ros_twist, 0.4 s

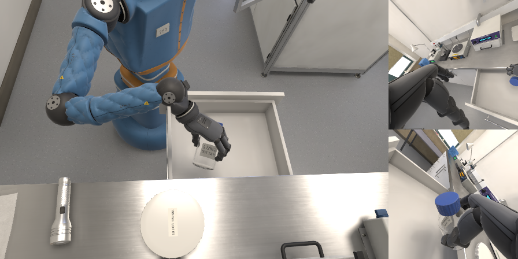R 605 -303 945, 26 -14 -96, 91 37 19, 60, tips 18 8 124, 27 83 125, 6 87 125, -16 83 121. L 537 -24 1305, 0 0 -100, -100 0 0, 96, tips 17 13 122, 29 -106 123, 6 -107 125, -18 -107 121. Camera 699 -592 1604, -22 41 -89, 75 66 11

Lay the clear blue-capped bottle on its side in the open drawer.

right_twist: {linear: {x: 0.019, y: 0.100, z: -0.138}, angular: {x: -0.63, y: -0.10, z: 0.34}}
right_gripper: {position: 0.046}
right_thumb: {thumb_x: -0.003, thumb_y: 0.000, thumb_z: 0.000}
right_index: {index_x: 0.000, index_y: 0.000, index_z: 0.000}
right_middle: {middle_x: 0.000, middle_y: 0.000, middle_z: 0.000}
right_ring: {ring_x: 0.000, ring_y: 0.000, ring_z: 0.000}
left_twist: {linear: {x: 0.000, y: 0.000, z: 0.000}, angular: {x: 0.00, y: 0.00, z: 0.00}}
left_gripper: {position: 0.096}
left_thumb: {thumb_x: 0.000, thumb_y: 0.000, thumb_z: 0.000}
left_index: {index_x: 0.000, index_y: 0.000, index_z: 0.000}
left_middle: {middle_x: 0.000, middle_y: 0.000, middle_z: 0.000}
left_ring: {ring_x: 0.000, ring_y: 0.000, ring_z: 0.000}
